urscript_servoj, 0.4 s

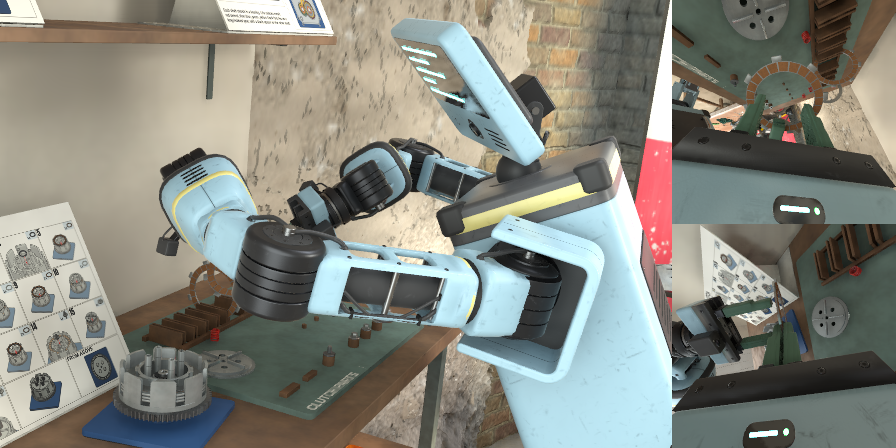R joints 125 20 -88 118 -133 63 -47, 499 84 203, 63 55 -54, -6 -67 -74, 2. L joints 126 46 -88 92 -52 71 93, 532 130 193, -6 -66 -75, 77 -50 38, 50. Torso joints 409. Base. Camera -59 1377 602, 31 -92 -24, -94 -34 9
servoj([2.1849, 0.3545, -1.5421, 2.0634, -2.3145, 1.0940, -0.8265]) # right
rq_move(250) # right
servoj([2.1923, 0.7947, -1.5401, 1.6016, -0.9026, 1.2316, 1.6254]) # left
rq_move(139) # left
set_torso([0.409])
set_base([0.000, 0.000, 0.0000])

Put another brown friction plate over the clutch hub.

rq_move(255) # right
servoj([2.1778, 0.7833, -1.5476, 1.6164, -0.9180, 1.2022, 1.6372]) # left
set_base([0.000, 0.000, 0.0004])
